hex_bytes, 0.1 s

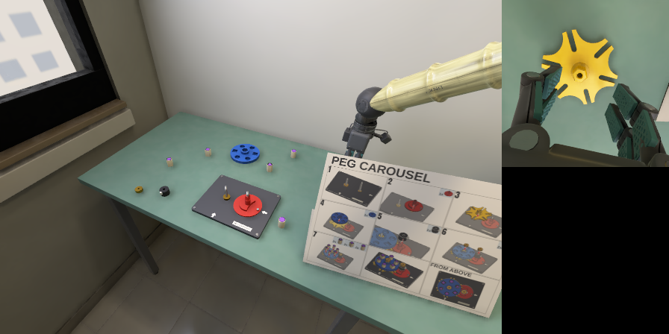R 343 528 626, 0 100 0, -53 0 -85, 70. Base. Head -3 41. Camera 613, 0 65 76, 100 0 0

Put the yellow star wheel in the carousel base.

8127F086F8067FF7F15EF800800800800800
